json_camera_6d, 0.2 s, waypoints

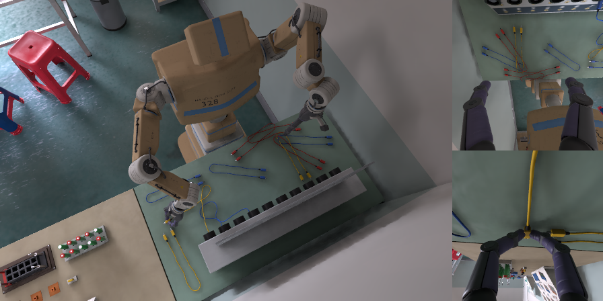R -269 328 1287, -43 55 72, 53 79 -29, 5, tips 0 -12 145, 0 10 146. L 293 -96 1047, -1 34 94, -89 42 -16, 126, tips 0 75 146, 0 -74 147. Base. Camera 2144, 1 -35 -94
{"right": {"position": [-0.269, 0.328, 1.287], "rotation": [0.730, -0.258, 0.633, 0.535, 0.793, -0.293], "gripper": 0.005, "thumb": [0.000, -0.012, 0.145], "index": [0.000, 0.010, 0.146]}, "left": {"position": [0.293, -0.096, 1.047], "rotation": [0.449, 0.841, -0.302, -0.894, 0.419, -0.160], "gripper": 0.126, "thumb": [0.000, 0.075, 0.146], "index": [0.000, -0.074, 0.147]}, "base": [0.000, 0.000, 0.000]}

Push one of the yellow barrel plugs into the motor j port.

{"right": {"position": [-0.268, 0.313, 1.246], "rotation": [0.730, -0.257, 0.633, 0.534, 0.793, -0.293], "gripper": 0.000, "thumb": [0.000, -0.001, 0.140], "index": [0.000, -0.008, 0.137]}, "left": {"position": [0.293, -0.096, 1.047], "rotation": [0.449, 0.840, -0.304, -0.893, 0.419, -0.162], "gripper": 0.126, "thumb": [0.000, 0.075, 0.146], "index": [0.000, -0.074, 0.147]}, "base": [0.000, 0.000, 0.000]}
